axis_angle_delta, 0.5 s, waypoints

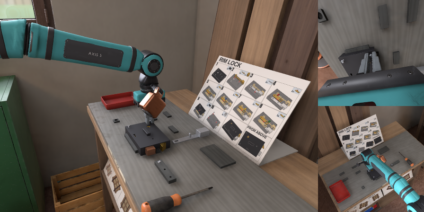R 749 35 63, 0 0 -100, 100 4 0, 9. Camera 464 -708 478, 37 84 -41, 92 -40 0

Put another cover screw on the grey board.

position: -0.1 -0.1 0.1; rotation: -0.08 0.97 -0.23 0.1; gripper: 0.6
